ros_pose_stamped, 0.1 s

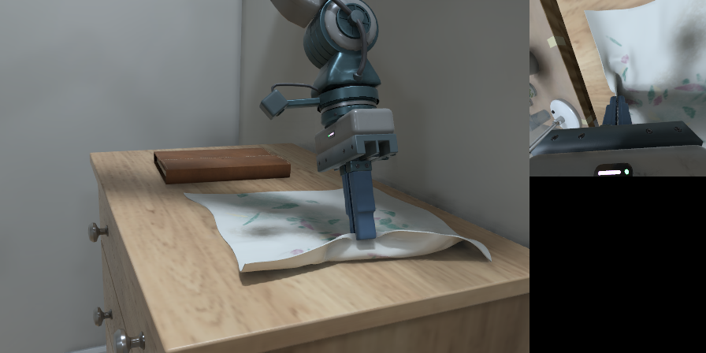R 347 -491 833, -32 -26 -91, 73 55 -41, 2. Camera -169 -575 1027, 90 35 -26, 37 -93 4
pose: {position: {x: 0.3469, y: -0.4906, z: 0.8332}, orientation: {x: -0.432, y: -0.877, z: 0.192, w: 0.086}}
gripper: {position: 0.0023}

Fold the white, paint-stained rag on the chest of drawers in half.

pose: {position: {x: 0.3733, y: -0.4696, z: 0.8342}, orientation: {x: -0.421, y: -0.855, z: 0.277, w: 0.126}}
gripper: {position: 0.0000}
